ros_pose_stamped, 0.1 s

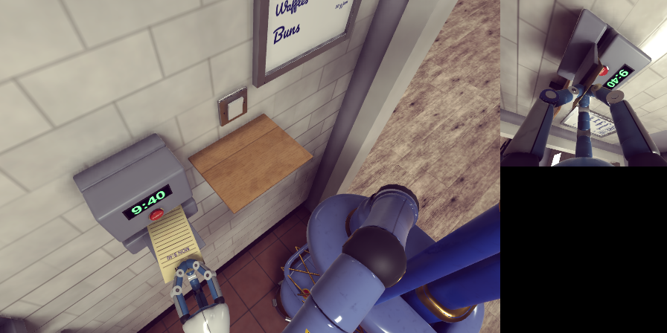R 236 506 3, 98 -21 0, 0 0 100, 0, tips 0 -7 146, 5 4 146, -6 4 145. Camera 37 509 600, 43 -36 -83, -63 -78 1
pose: {position: {x: 0.2357, y: 0.5060, z: 0.0030}, orientation: {x: 0.551, y: 0.443, z: 0.444, w: 0.551}}
gripper: {position: 0.0000}
thumb: {thumb_x: 0.0000, thumb_y: -0.0072, thumb_z: 0.1460}
index: {index_x: 0.0049, index_y: 0.0039, index_z: 0.1456}
middle: {middle_x: -0.0057, middle_y: 0.0039, middle_z: 0.1455}

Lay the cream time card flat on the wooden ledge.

pose: {position: {x: 0.2286, y: 0.5075, z: 0.0035}, orientation: {x: 0.550, y: 0.445, z: 0.444, w: 0.550}}
gripper: {position: 0.0160}
thumb: {thumb_x: 0.0000, thumb_y: 0.0114, thumb_z: 0.1345}
index: {index_x: -0.0157, index_y: -0.0090, index_z: 0.1291}
middle: {middle_x: 0.0158, middle_y: -0.0095, middle_z: 0.1282}
